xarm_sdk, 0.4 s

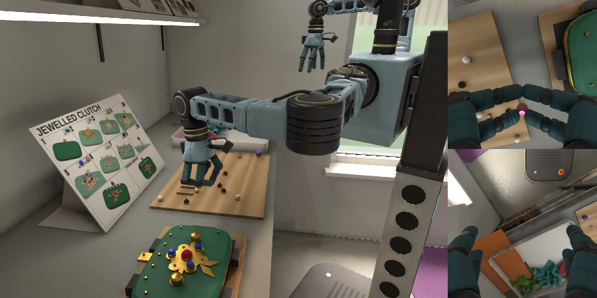R 365 -248 327, 0 0 -100, 0 100 0, 112, tips 19 -66 131, 19 66 131, -19 66 131, -19 -66 131. L 306 482 97, -13 -4 -99, -22 98 -1, 0, tips 19 6 108, 19 -7 108, -19 -11 110, -19 10 110. Base. Camera -167 1001 476, 58 -73 -36, -78 -62 0
right.set_servo_cartesian([365.0, -247.6, 327.2, 179.9, -0.1, 180.0])
right.set_gripper_position(850)
right.move_thumb(18.6, -65.8, 131.2)
right.move_index(18.6, 65.7, 131.2)
right.move_middle(-18.6, 65.7, 131.2)
right.move_ring(-18.6, -65.7, 131.2)
left.set_servo_cartesian([306.2, 481.9, 96.8, -179.3, -7.8, -167.3])
left.set_gripper_position(0)
left.move_thumb(18.6, 6.2, 108.2)
left.move_index(18.6, -6.7, 108.1)
left.move_middle(-18.6, -10.5, 109.9)
left.move_ring(-18.6, 10.2, 109.9)
base.move(0.0, 0.0, 0.0)

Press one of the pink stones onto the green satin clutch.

right.set_servo_cartesian([364.9, -247.6, 327.0, 179.9, -0.1, 180.0])
left.set_servo_cartesian([243.8, 543.6, 103.4, -179.9, -8.1, -160.6])
left.move_thumb(18.6, 4.8, 107.8)
left.move_index(18.6, -4.2, 106.7)
left.move_middle(-18.6, -5.2, 106.7)
left.move_ring(-18.6, 4.8, 106.6)
base.move(-0.1, 0.1, 0.0)
